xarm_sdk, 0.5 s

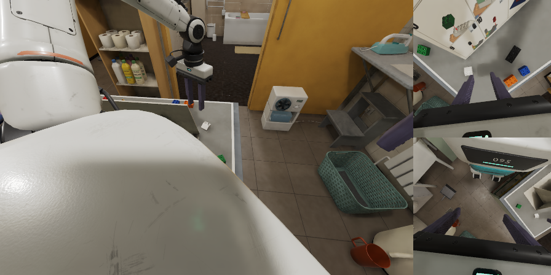R 304 -31 392, 0 0 -100, 1 100 0, 128. L 379 508 112, 0 1 -100, -27 96 1, 48. Base. Head 54 49. Camera 116 64 490, 38 54 -75, 81 -58 0
right.set_servo_cartesian([303.5, -31.2, 392.1, 179.8, 0.0, 179.6])
right.set_gripper_position(850)
left.set_servo_cartesian([379.3, 508.2, 112.2, 179.7, -0.1, -164.4])
left.set_gripper_position(322)
base.move(0.0, 0.0, 0.0)
head.move(54.5, 48.8)

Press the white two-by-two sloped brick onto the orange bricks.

right.set_servo_cartesian([303.5, -31.4, 391.8, 179.7, 0.0, 179.6])
left.set_servo_cartesian([389.8, 454.2, 66.4, 180.1, 0.2, -163.1])
head.move(54.3, 48.7)
